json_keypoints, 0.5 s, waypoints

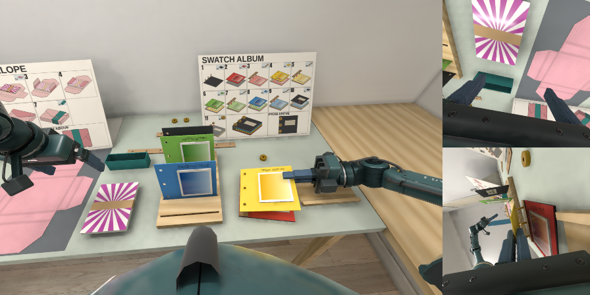R 402 -218 63, 18 96 -22, -4 -21 -98, 5. L 426 328 132, 31 0 -95, 0 100 0, 110. Base. Head -5 45. Camera 110 -7 490, 70 -6 -71, -8 -100 0
{"right": {"points": [380.9, -333.3, 89.7, 402.6, -215.5, 75.5, 401.5, -220.8, 51.4]}, "left": {"points": [388.6, 328.9, 246.0, 425.6, 393.4, 131.5, 425.4, 263.4, 132.1]}, "base": [0.0, 0.0, 0.000], "head": [-0.085, 0.786]}

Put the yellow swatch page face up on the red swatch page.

{"right": {"points": [380.6, -326.7, 92.9, 402.8, -211.5, 66.1, 401.7, -217.4, 47.0]}, "left": {"points": [388.7, 328.8, 246.1, 425.7, 393.2, 131.6, 425.5, 263.2, 132.2]}, "base": [-0.2, 0.0, 0.000], "head": [-0.084, 0.786]}
